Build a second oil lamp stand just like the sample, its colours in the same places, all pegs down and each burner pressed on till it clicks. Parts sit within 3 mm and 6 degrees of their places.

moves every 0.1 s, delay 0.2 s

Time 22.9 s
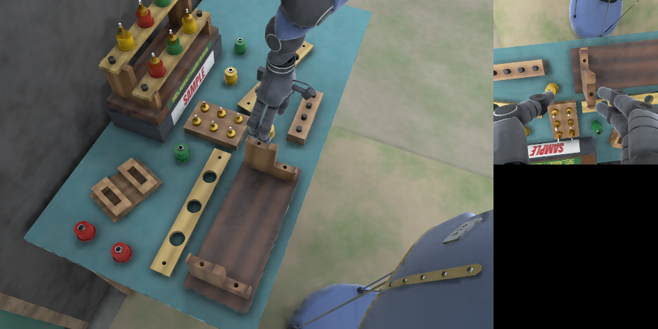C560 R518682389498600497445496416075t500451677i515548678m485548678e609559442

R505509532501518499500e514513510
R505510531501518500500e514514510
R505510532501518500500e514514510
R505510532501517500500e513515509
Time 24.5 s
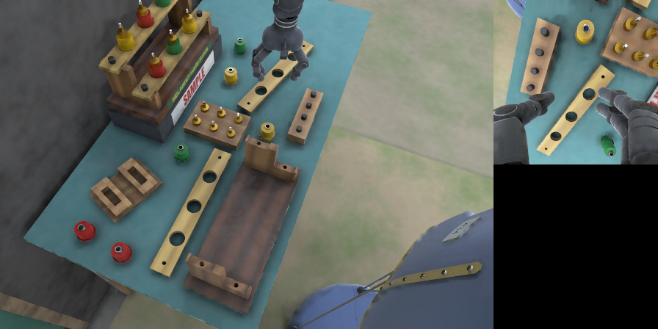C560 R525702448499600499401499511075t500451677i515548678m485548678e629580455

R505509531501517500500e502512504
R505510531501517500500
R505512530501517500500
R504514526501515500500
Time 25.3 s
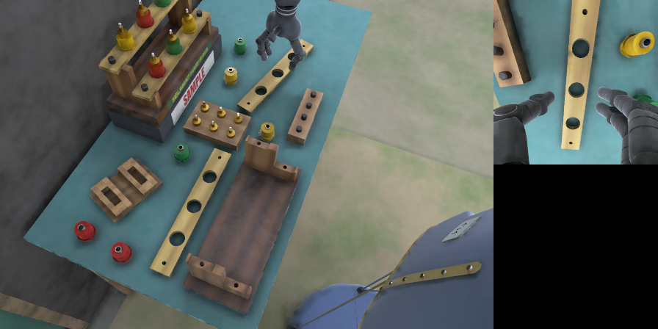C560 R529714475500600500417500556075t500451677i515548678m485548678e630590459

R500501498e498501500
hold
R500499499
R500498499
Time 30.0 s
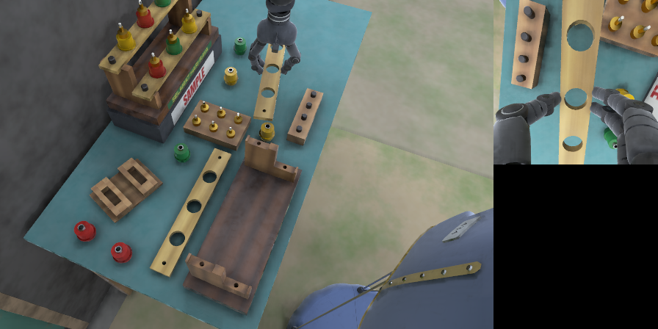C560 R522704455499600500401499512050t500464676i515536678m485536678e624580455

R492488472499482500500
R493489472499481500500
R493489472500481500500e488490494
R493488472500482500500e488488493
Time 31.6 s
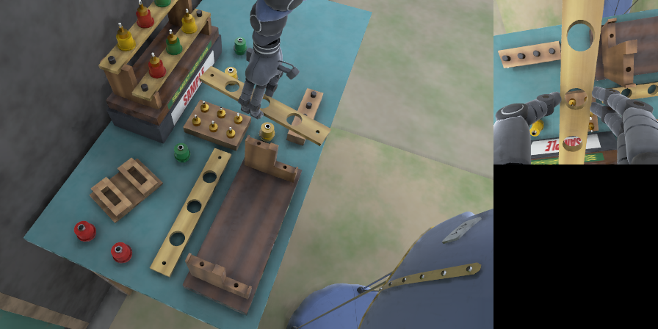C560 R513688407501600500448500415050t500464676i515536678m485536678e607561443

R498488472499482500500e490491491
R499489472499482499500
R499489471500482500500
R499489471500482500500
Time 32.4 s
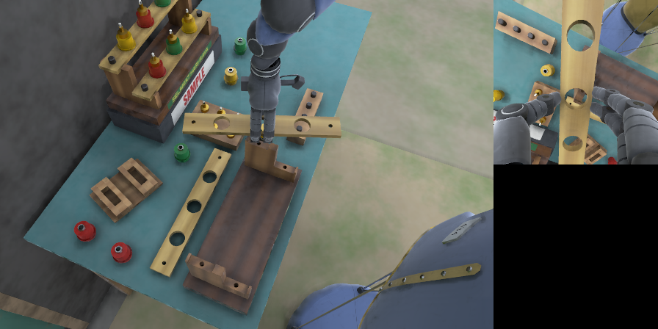C560 R512679383501600500503500400050t500464676i515536678m485536678e597550433

R501489471500481500500
R501489470500481500500
R502489471500482499500
R502489471500482500500e492490487
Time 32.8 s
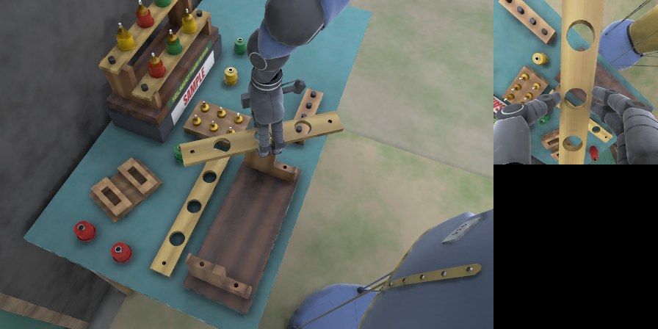C560 R512675370501600501531500405050t500464676i515536678m485536678e593545427

R502489471500482500500e493489487
R503489470500482500500e492490487
R503489470500482500500e492491488
R503492471500482499500e491493488
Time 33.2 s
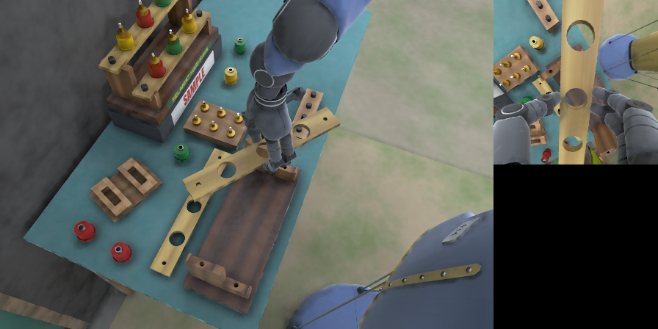C560 R513671358501600502556501417050t500464676i515536678m485536678e589539421

R504495471499481499500e489495488
R504503471499482500500e486499490
R504513471500482500500
R504526473500483500500
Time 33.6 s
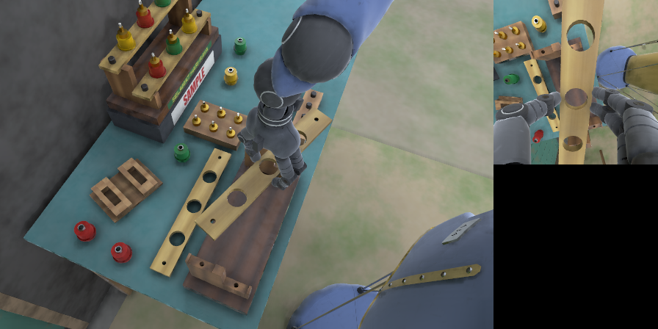C560 R515668346501600502577500437050t500464676i515536678m485536678e584535414

R503538477500486500500
R503547483500490500500e463527498
R503549489500494500500e466530500
R502542494500497500500e472529503
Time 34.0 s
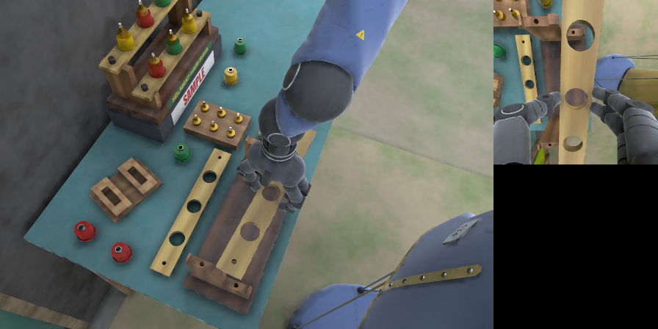C560 R517680335501600503591500458050t500464676i515536678m485536678e572539409

R501531497e480524504
R501522498500499501500e487517504
R500512498e493511503
R500505499e497507503
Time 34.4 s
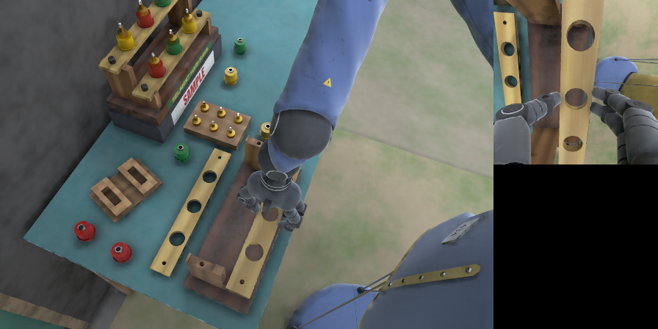C560 R517699332501600503593500464050t500464676i515536678m485536678e558551408

R500501499e500504503
R500500499e500503503
Re500502502
hold
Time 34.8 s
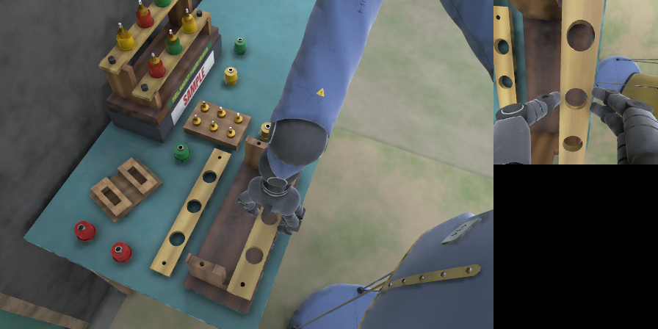C560 R517703332501600503593500464050t500464676i515536678m485536678e556554408

hold
hold
R495500501499501498500
R490502504498501497500
R491504504
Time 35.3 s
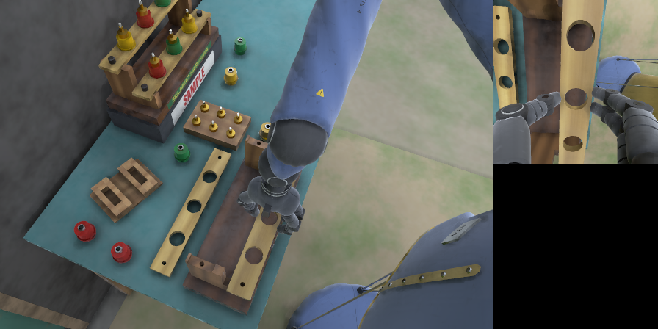C560 R517704332500600503593501464050t500464676i515536678m485536678e556554408

R495505502
R498506499
R500506498
R499504496
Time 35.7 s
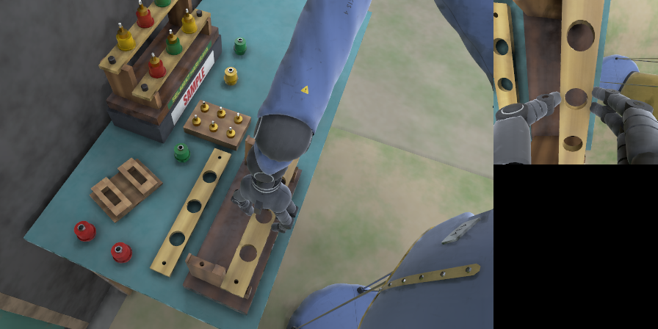C560 R514706334503600501593497463050t500464676i515536678m485536678e555557410

R498502495
R499501496
R501502498499500501500
R502502500498500501500
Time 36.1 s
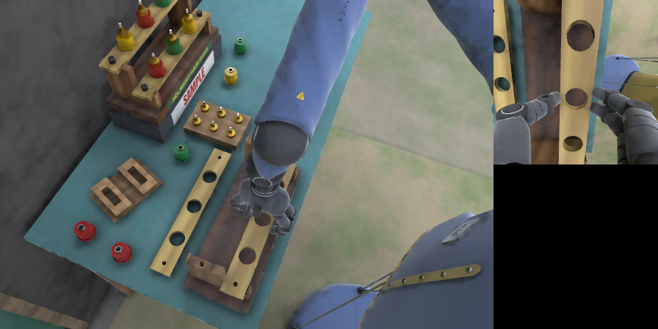C560 R513708333503600501593497463050t500464676i515536678m485536678e553559410

R502502502
hold
hold
R500499498500500500500
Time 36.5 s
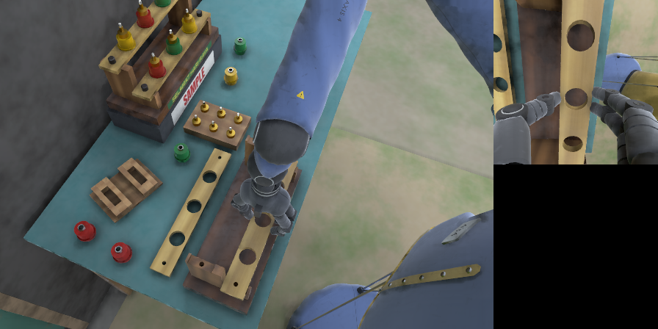C560 R514710333502600499593497464050t500464676i515536678m485536678e554561412

hold
R501499499t500517496i500486497m500486497
Rt500506499i500495499m500495499
Rt500499500i500501500m500501500
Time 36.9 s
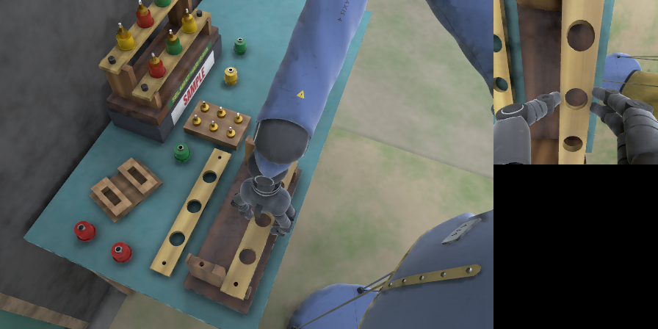C560 R514710333502600499593498464050t500464676i515536678m485536678e554561412

Rt500498500i500502500m500502500
R500500499t500497500i500503500m500503500
Rt500497500i500504500m500504500e500500500
Rt500487500i500512500m500512500
Rt500480500i500519500m500519500
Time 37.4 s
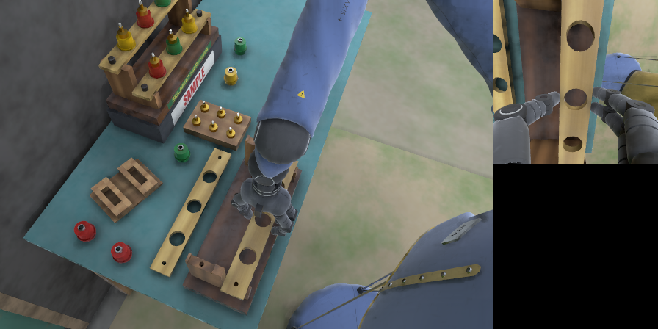C560 R514710333502600499593498464055t500461676i515538678m485538678e554561413

Rt500475500i500525500m500525500
hold
hold
hold
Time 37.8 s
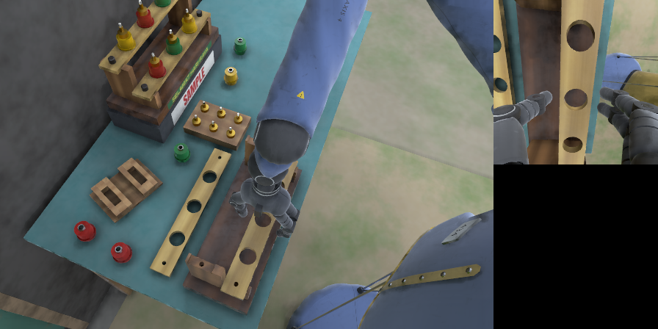C560 R514710333502600499593497464091t500442677i515556678m485556678e554561412

Ri500501500
hold
hold
hold
R500497499
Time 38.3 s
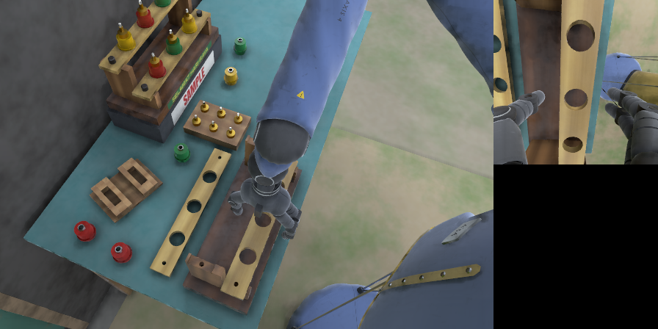C560 R514710333502600499593497464111t500433676i515566678m485566678e554561412

R500490499
R498483499
R490477502
R478475507
R464483512500500500500e502494497
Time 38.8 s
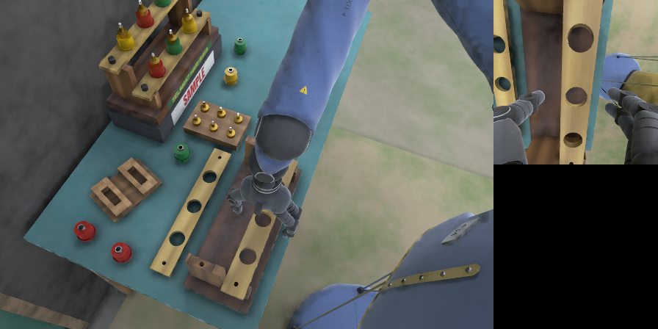C560 R514707333502600499593498464112t500432676i515566678m485566678e556558412

R455494516e493501495
R451502517e487508495
R450506517501500501500e484512494
R450508517501500502500e482515493
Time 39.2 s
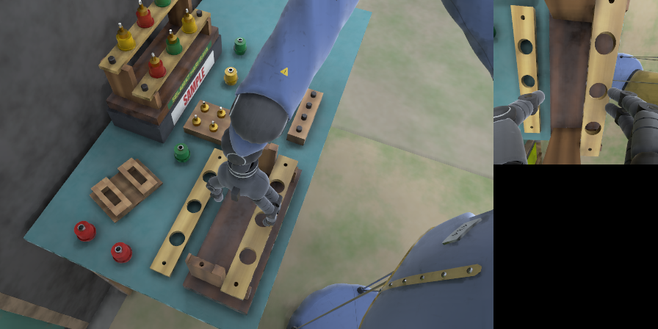C560 R499700338502600498593497464112t500432676i515566678m485566678e557555410

R453511517e481516493
R455518517e478521493
R460525514e477525493
R472527509e481525496
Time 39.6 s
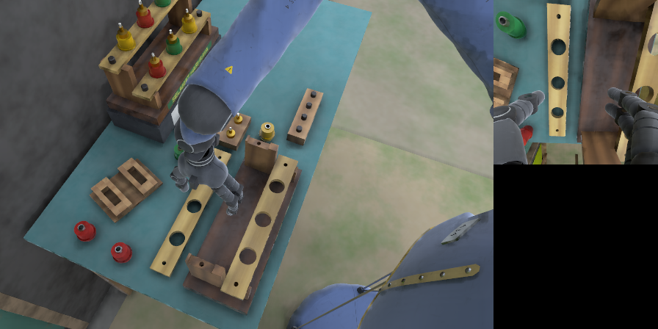C560 R477704346502600498593497464112t500432676i515566678m485566678e549561407

R485526504501500502500e486522499
R495517500e492515501
R500508499e496508501
R502503499
